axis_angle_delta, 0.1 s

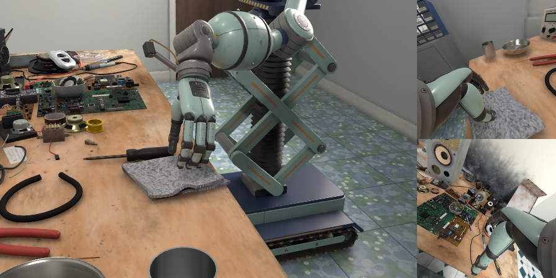R 506 31 278, 0 0 -100, 100 0 0, 96, tips 15 -12 123, 21 106 124, 4 106 125, -13 107 122. L 555 767 61, 27 6 -96, 9 -100 -4, 50, tips 15 -14 124, 21 -79 125, 4 -80 125, -13 -80 122. Camera 721 1451 404, -28 -87 -41, -95 30 2

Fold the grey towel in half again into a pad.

left position: -0.2 1.1 0.2; gripper: 5.1; thumb: 0.0 0.0 0.0; index: 0.0 0.0 0.0; middle: 0.0 0.0 0.0; ring: 0.0 0.0 0.0
